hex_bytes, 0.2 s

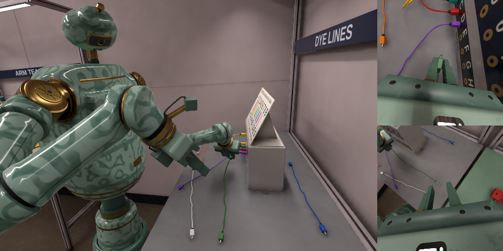R 6 223 416, 54 78 33, 53 -1 -85, 30. L 175 433 898, 29 79 55, 88 0 -47, 13. Base. Camera 528, -2 28 96, 100 8 0

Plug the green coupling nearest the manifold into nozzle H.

800800800800800800BA37C18137EB6D2803978FFE800800800
